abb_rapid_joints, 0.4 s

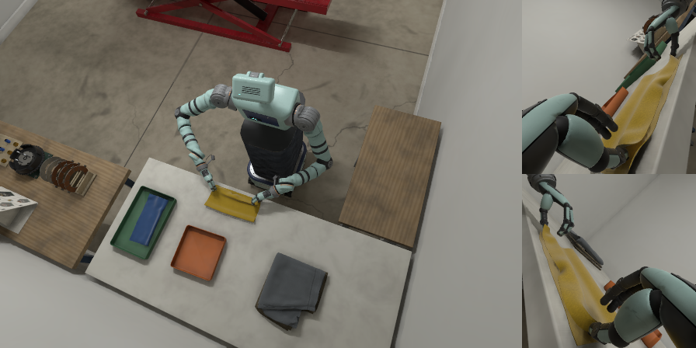R joints 28 62 -31 118 59 -21 11, 515 -159 31, 40 41 -82, 58 58 57, 25, tips 13 21 104, 18 58 105, 3 58 106. L joints 22 31 -16 119 60 -51 2, 516 96 31, 41 -40 -82, -58 58 -57, 22, tips 13 -22 104, 18 -57 105, 4 -57 105. Torso joints 172. Base. Camera 856 421 1580, -30 -21 -93, -35 93 -10
T_ROB_R: MoveAbsJ [27.7,62.0,-31.2,117.7,59.5,-20.8,10.7], vmax, fine, tool0;
T_ROB_R: g_MoveTo 24.9;
T_ROB_R: Set_thumb [12.9,20.5,104.4];
T_ROB_R: Set_index [17.7,57.8,105.3];
T_ROB_R: Set_middle [3.4,58.2,105.5];
T_ROB_L: MoveAbsJ [22.5,30.7,-15.8,118.7,60.3,-50.9,2.0], vmax, fine, tool0;
T_ROB_L: g_MoveTo 22.2;
T_ROB_L: Set_thumb [12.6,-22.1,104.3];
T_ROB_L: Set_index [17.6,-57.1,105.3];
T_ROB_L: Set_middle [3.6,-56.7,105.3];
Set_torso [172.4];
Set_base [0.0,0.0,0.0];

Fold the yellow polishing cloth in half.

T_ROB_R: MoveAbsJ [26.9,63.6,-30.7,119.1,60.0,-21.9,11.7], vmax, fine, tool0;
T_ROB_R: g_MoveTo 25.0;
T_ROB_R: Set_thumb [12.8,20.4,104.4];
T_ROB_R: Set_index [18.5,58.5,105.3];
T_ROB_R: Set_middle [3.4,58.1,105.5];
T_ROB_L: MoveAbsJ [22.2,31.8,-15.5,120.0,60.8,-53.0,4.0], vmax, fine, tool0;
T_ROB_L: g_MoveTo 21.9;
T_ROB_L: Set_thumb [12.6,-21.8,104.4];
T_ROB_L: Set_index [17.6,-57.0,105.3];
T_ROB_L: Set_middle [3.6,-56.6,105.4];
